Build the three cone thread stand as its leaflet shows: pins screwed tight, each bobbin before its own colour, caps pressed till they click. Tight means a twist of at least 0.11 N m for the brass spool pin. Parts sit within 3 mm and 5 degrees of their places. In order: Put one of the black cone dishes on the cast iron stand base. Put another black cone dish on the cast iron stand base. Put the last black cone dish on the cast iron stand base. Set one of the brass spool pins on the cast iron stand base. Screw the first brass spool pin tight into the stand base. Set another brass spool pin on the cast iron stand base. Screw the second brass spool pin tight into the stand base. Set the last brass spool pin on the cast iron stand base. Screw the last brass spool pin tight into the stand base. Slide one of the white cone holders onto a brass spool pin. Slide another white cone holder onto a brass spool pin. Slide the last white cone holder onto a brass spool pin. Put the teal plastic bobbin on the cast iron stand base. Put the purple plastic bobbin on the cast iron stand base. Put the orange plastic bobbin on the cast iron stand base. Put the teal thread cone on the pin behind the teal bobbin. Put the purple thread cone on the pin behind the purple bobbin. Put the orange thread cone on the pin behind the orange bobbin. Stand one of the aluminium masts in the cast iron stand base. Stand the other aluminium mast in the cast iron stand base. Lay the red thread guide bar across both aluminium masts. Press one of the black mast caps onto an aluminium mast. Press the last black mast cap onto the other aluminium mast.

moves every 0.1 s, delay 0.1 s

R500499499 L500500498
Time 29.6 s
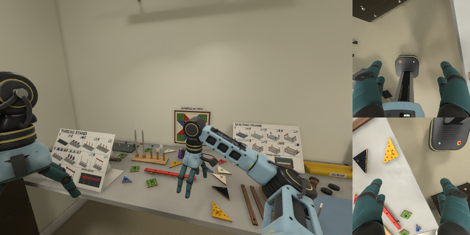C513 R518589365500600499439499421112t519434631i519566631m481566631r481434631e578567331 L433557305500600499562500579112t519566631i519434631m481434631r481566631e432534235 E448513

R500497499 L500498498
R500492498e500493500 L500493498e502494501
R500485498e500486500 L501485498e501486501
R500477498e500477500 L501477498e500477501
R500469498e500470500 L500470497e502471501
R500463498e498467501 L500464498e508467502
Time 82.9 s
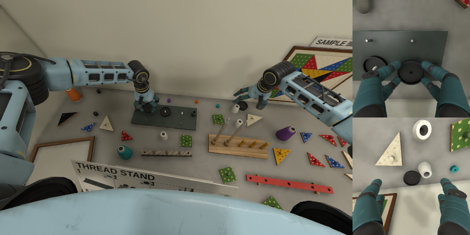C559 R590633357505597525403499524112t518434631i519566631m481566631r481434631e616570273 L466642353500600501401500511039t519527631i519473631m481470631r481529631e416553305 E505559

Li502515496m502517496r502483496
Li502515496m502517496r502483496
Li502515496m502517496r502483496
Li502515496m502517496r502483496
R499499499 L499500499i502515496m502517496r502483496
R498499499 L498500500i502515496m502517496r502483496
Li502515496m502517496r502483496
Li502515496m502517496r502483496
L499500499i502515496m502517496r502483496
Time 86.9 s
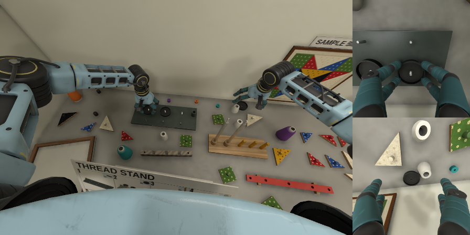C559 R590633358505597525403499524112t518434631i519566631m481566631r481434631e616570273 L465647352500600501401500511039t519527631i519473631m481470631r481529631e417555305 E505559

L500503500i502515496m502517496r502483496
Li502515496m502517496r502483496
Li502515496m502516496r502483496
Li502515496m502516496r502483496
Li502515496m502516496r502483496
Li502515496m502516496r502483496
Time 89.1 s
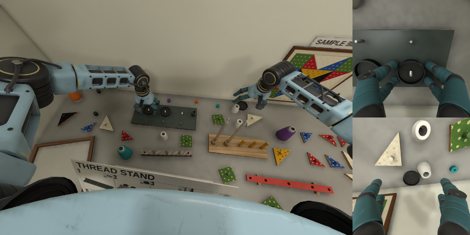C559 R590633358505597525403499524112t518434631i519566631m481566631r481434631e616570273 L465648353500600501401500511045t518531630i519470630m481470630r481530630e417555305 E505559

Lt500492500i500512499m500511499r500488499
L499497499t500497500i500505500m500505500r500494500
L499490498t500501500i500499500m500499500r500501500
L498479498t500502500i500498500m500499500r500502500
L498464498t500504499i500497499m500497499r500504499
L495453497t500501500i500500499m500500499r500501500
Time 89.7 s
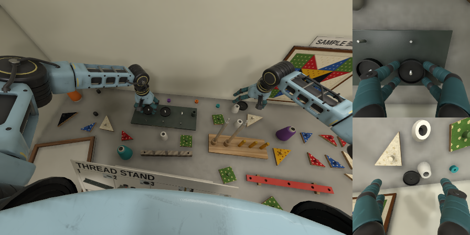C559 R590633357505597525403499524112t518434631i519566631m481566631r481434631e616570273 L465644352500600501401500511046t518531630i519469631m481469631r481531631e415553304 E505559

L490445494t500505500i500494500m500494500r500506500
L483442491499501500500t500507501i500492501m500492501r500507501
L476441488499502500500
L471442486499503500500t500505500i500493500m500493500r500506500
L467444484t500503500i500496500m500496500
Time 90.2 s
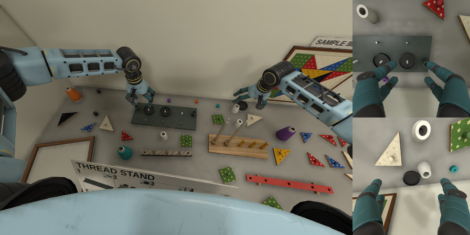C559 R590633358505597525403499524112t518434631i519566631m481566631r481434631e616570273 L460623350501600501401500512061t518539631i519462631m481462631r481538631e405543298 E505559

L466445482499503500500t500504500i500495500m500495500r500505500e469479472
L466445481
L466444480499503500500t500504500i500496500m500496500r500504500
R500500499 L465444480
L465445481499503501500t500503500i500496500m500496500r500504500
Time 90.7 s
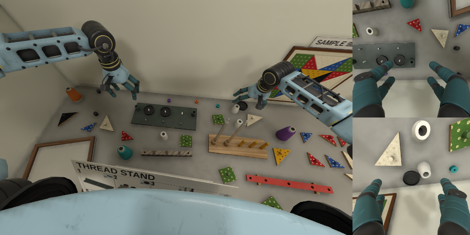C559 R590633358505597525403499524112t518434631i519566631m481566631r481434631e616570273 L448602343501600502401501516072t518544631i519456631m481456631r481544631e393537286 E505559

L466446482
L469450484499503501500t500503500i500497500m500497500r500503500
L473456485
L478464487i500498500m500498500r500502500
L483472490
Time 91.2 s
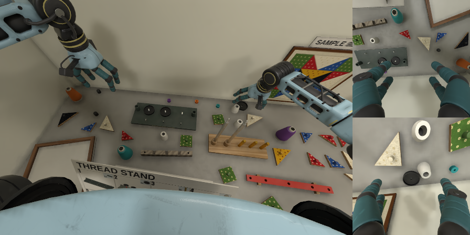C559 R590633358505597525403499524112t518434631i519566631m481566631r481434631e616570273 L436583337501600502402501519079t518548631i519453631m481452631r481547631e387535276 E505559

L488480493499501500500
L493488496
hold
hold
hold
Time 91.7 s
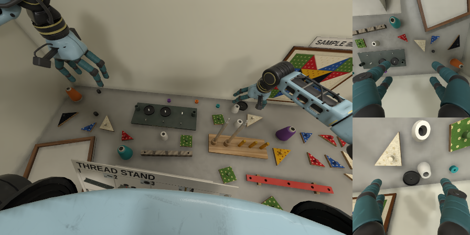C559 R590633358505597525403499524112t518434631i519566631m481566631r481434631e616570273 L432577335501600501402501520081t518548631i519452631m481452631r481548631e386535274 E505559

hold
hold
hold
L500499499
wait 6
R500501500t501502501i500498501m500497501r500503501
R500502501500499500500t501506502i500492503m500492503r500508503
R501505502500498500500t500510500i500490500m500490500r500510500
R501507503500497500500t500502500i500497501m500496501r500503501
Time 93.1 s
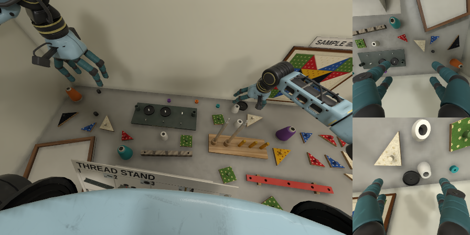C559 R590633358505597525403499523104t519440633i519560633m481560633r481440633e615571274 L432576335501600501402501520081t518548631i519452631m481452631r481548631e386535274 E505559

R501508503501497500500t500499498i500501498m500500498r500500498
R501508503501497500500t500509499i500493498m500492499r500508499
R501508502501497500500t500510500i500492499r500509499
R501507502500497500500t500511500i500491499m500490499r500510499
R501506501t500511499i500490499m500490499r500510499
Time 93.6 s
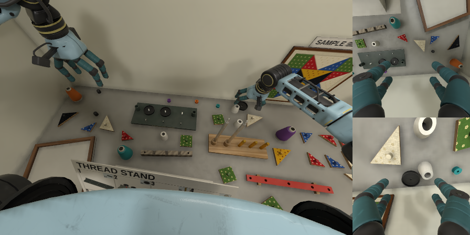C559 R590637360504597525402499519086t519450632i519552632m481550632r481449632e614572274 L432576335501600501402501520081t518548631i519452631m481452631r481548631e386535274 E505559

R501504501500498500500t500510500i500490500m500490500r500510500
Rt500504500i500496500m500495500r500505500
R500501500t500503500i500495500m500496500r500504500
Ri500497500m500497500r500503500
Rt500506500i500491500m500491500r500509500
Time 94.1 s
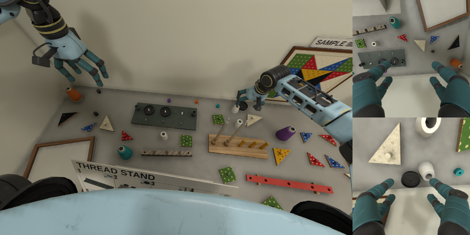C559 R590638360503597525402499517067t519459631i519543631m481542631r481458631e614572275 L432577335501600501402501520081t518548631i519452631m481452631r481548631e386535274 E505559

Rt500502500i500498500m500497500r500503500
Rt500499500m500501500r500499500
Rr500497500
hold
hold
R501499499
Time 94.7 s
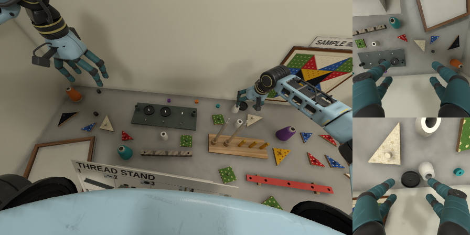C559 R591638360504597525402499517064t519460631i519540631m481540631r481460631e614572275 L432577335501600501402501520081t518548631i519452631m481452631r481548631e386535274 E505559

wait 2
R503500499501501499500
R506500499503502499500
R510501499505504498500
R514501499507506498500
R517501500509507498500
R520501500510509498500
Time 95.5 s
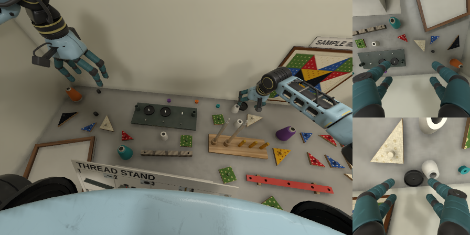C559 R594638361506595530402500522064t519460631i519540631m481540631r481460631e616572272 L432577335501600501402501520081t518548631i519452631m481452631r481548631e386535274 E505559

R520502500510509497500
R521502500510509497500
R519505499509508497500
R516508499508507498500
R510513499506505498500
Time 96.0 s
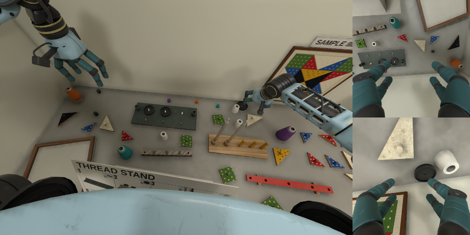C559 R602640361514590541406499533064t519460631i519540631m481540631r481460631e619573268 L432577335501600501402501520081t518548631i519452631m481452631r481548631e386535274 E505559

R505517499
R502517500
R500515499
R500512499
R500509498
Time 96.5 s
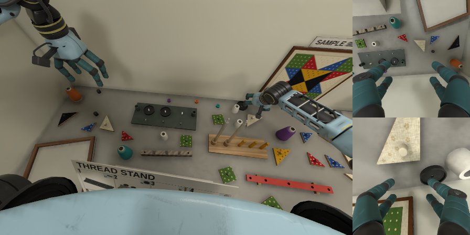C559 R604646362516588544407499536064t519460631i519540631m481540631r481460631e618575268 L432577335501600501402501520081t518548631i519452631m481452631r481548631e386535274 E505559

hold
hold
hold
hold
R502499498
R504499497
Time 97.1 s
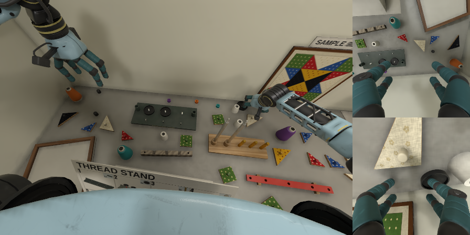C559 R604648362516588544407499536064t519460631i519540631m481540631r481460631e617576268 L432577335501600501402501520081t518548631i519452631m481452631r481548631e386535274 E505559

R507499495
R509499494
R511499493
R512499492
R513499492
